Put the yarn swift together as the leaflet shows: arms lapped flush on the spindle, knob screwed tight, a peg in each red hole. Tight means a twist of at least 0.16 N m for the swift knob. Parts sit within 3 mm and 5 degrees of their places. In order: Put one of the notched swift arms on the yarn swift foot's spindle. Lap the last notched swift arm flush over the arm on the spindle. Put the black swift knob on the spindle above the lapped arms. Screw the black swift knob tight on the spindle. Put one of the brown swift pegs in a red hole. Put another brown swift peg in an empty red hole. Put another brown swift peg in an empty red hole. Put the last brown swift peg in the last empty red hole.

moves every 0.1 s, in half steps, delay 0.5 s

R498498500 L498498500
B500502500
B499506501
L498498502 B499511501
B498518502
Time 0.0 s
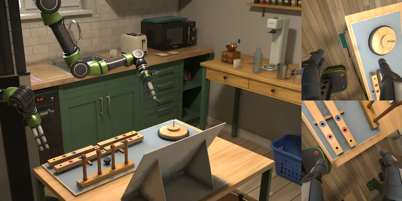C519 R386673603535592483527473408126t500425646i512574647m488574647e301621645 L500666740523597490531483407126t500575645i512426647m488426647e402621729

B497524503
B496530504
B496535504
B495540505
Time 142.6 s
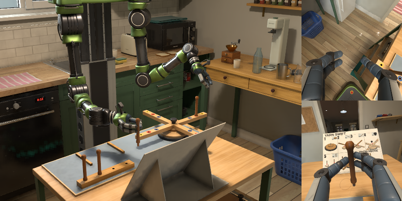C519 R487659619564500423423500436009t500485645i512512646m488512646e400657729 L585657768554582483470500405044t500531646i512470646m488470647e489659808

R613500580500472498500
R615498578500472498500
R613498578500472500500
R613498578500472500500
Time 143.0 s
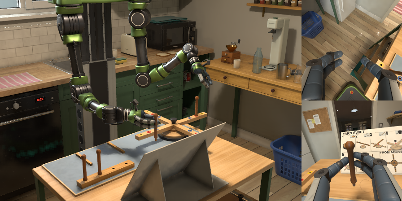C519 R507659632575499434434500425009t500485645i512512646m488512646e404656728 L585657768554582483470500405044t500531646i512470646m488470647e489659808

R609498576500474500500
R603500572500478500500
R591504562500484500500
R577508555500490500500
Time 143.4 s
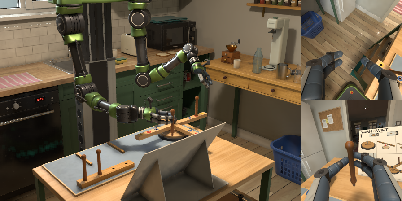C519 R527659645584499446446500416009t500485645i512512646m488512646e411655725 L585657768554582483470500405044t500531646i512470646m488470647e489659808

R557512541
R541516529
R522520518
R510518510
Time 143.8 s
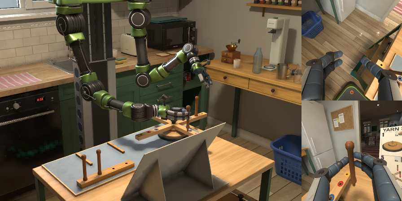C519 R545659657591498458458500409009t500485645i512512646m488512646e421651721 L585657768554582483470500405044t500531646i512470646m488470647e489659808

R502514506
R498510502
hold
hold
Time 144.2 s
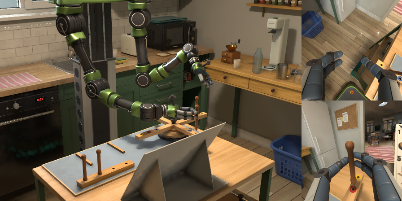C519 R555662664592498461461500408009t500485645i512512646m488512646e428648720 L585657768554582483470500405044t500531646i512470646m488470647e489659808

hold
hold
hold
hold
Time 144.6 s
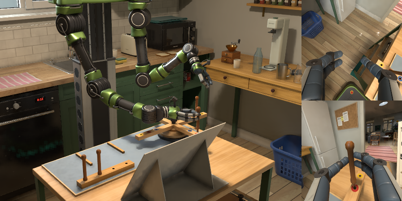C519 R556664665592498461461500408009t500485645i512512646m488512646e429647720 L585657768554582483470500405044t500531646i512470646m488470647e489659808

hold
R496498502
hold
hold
R496498500
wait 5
R496500500
R496502500
R496506500
R498506500i500493497m500494498
R498508500
R498508500
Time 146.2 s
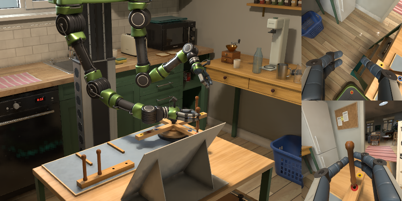C519 R556664665592499461461500408009t500485645i512512646m488512646e429647720 L585657768554582483470500405044t500531646i512470646m488470647e489659808

R496510500
R496508500
R496506500
hold
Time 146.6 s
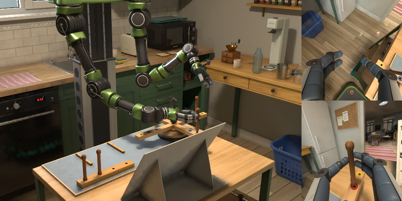C519 R556666665592499461461500408009t500485645i512512646m488512646e429647720 L585657768554582483470500405044t500531646i512470646m488470647e489659808

hold
hold
R498502500
R498506500
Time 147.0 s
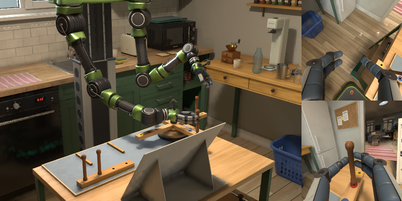C519 R556668665592499461461500408009t500485645i512512646m488512646e430647719 L585657768554582483470500405044t500531646i512470646m488470647e489659808

R498510500
R498512502
R498512502
R498510502500500502500
hold
